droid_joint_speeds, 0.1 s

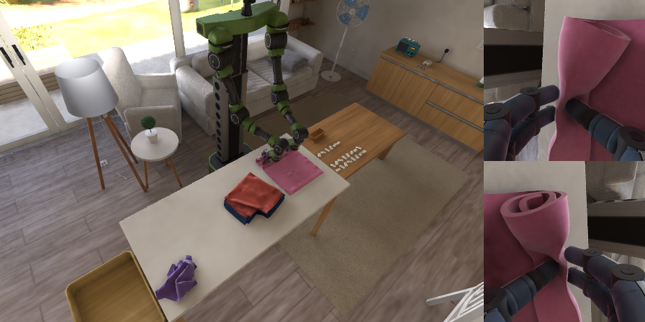R joints -12 19 69 1 -97 -166, 443 -130 822, -76 3 -65, -65 2 76, 4, tips 0 -13 145, 12 9 148, -12 8 149. L joints -18 22 64 4 -94 -162, 443 48 822, -76 0 -65, 65 0 -76, 6, tips 0 10 145, 12 -13 148, -12 -13 149. Torso joints 672. Base. Camera 1259 -1083 2140, -49 45 -75, 63 78 5

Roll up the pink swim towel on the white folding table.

[0.04, 0.28, -0.60, 0.10, -0.06, -0.06, 1.00, 0.000, 0.000, 0.000, 0.000, 0.000, 0.000, 0.000, 0.000, 0.000, 0.04, 0.30, -0.65, 0.11, -0.01, -0.07, 1.00, 0.000, 0.000, 0.000, 0.000, 0.000, 0.000, 0.000, 0.000, 0.000, 0.000, 0.000, 0.000, 0.00]
